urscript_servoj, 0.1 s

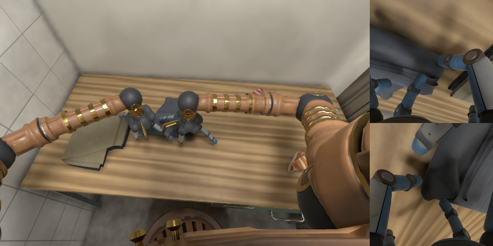R joints 53 61 -109 121 47 -89 113, 544 -149 876, 15 -4 -99, 76 -63 14, 56, tips 0 -38 178, 146 0 158, 0 38 179, -146 0 158. L joints 37 63 -103 108 53 -83 36, 613 48 877, 15 -4 -99, -76 63 -14, 38, tips 0 30 177, 144 0 159, 0 -28 176, -144 0 159. Torso joints 431. Base. Head -15 57. Camera 105 -19 1662, 52 -14 -84, -26 -97 0
servoj([0.9189, 1.0700, -1.9082, 2.1083, 0.8178, -1.5570, 1.9661]) # right
rq_move(182) # right
set_thumb([0.000, -0.038, 0.178]) # right
set_index([0.146, 0.000, 0.158]) # right
set_middle([0.000, 0.038, 0.179]) # right
set_ring([-0.146, 0.000, 0.158]) # right
servoj([0.6430, 1.1065, -1.7921, 1.8776, 0.9221, -1.4401, 0.6292]) # left
rq_move(205) # left
set_thumb([0.000, 0.030, 0.177]) # left
set_index([0.144, 0.000, 0.159]) # left
set_middle([0.000, -0.028, 0.176]) # left
set_ring([-0.144, 0.000, 0.159]) # left
set_torso([0.431])
set_base([0.000, 0.000, 0.0000])
set_head([-0.2613, 0.9947])

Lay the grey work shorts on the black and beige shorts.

servoj([0.9235, 1.0521, -1.9362, 2.0818, 0.7894, -1.5297, 1.9574]) # right
rq_move(181) # right
set_thumb([0.000, -0.038, 0.179]) # right
set_middle([0.000, 0.039, 0.179]) # right
servoj([0.6451, 1.0861, -1.8118, 1.8515, 0.8981, -1.4155, 0.6186]) # left
rq_move(192) # left
set_thumb([0.000, 0.034, 0.178]) # left
set_index([0.146, 0.000, 0.157]) # left
set_middle([0.000, -0.033, 0.178]) # left
set_ring([-0.146, 0.000, 0.157]) # left
set_base([0.000, 0.000, -0.0001])
